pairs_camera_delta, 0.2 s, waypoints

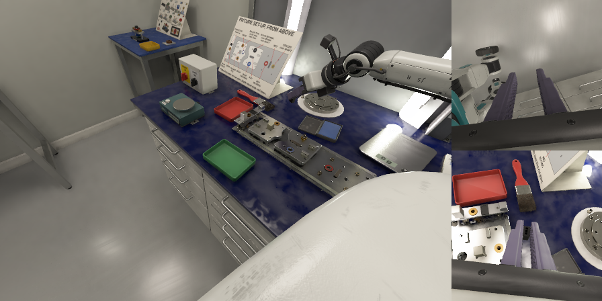R 246 -202 676, -27 3 96, 93 -27 26, 12. L -355 200 229, 0 69 72, -54 -60 58, 35. Base. Head -34 46. Camera 482, 0 -70 -72

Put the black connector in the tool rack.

R: position x=-43 y=-4 z=+6 rotation rx=+0.0 ry=-5.8 rz=-5.9 grip=-4 | L: position x=+0 y=+0 z=+0 | base forward=+0 left=+0 turn_left=+0.0
